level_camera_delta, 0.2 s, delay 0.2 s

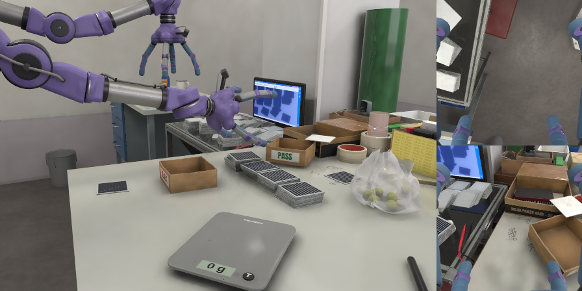R 102 225 1199, 72 26 64, 33 68 -65, 195, tips 0 -110 179, 110 0 178, 0 110 179, -110 0 179. L -192 101 1485, 0 100 0, -2 0 -100, 195, tips 0 110 179, 110 0 179, 0 -110 179, -110 0 179. Camera 361, 0 26 96, 100 0 0

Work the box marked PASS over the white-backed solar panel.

R513491487499500501500t500499500i500500500r500500500 L500500500500500500500
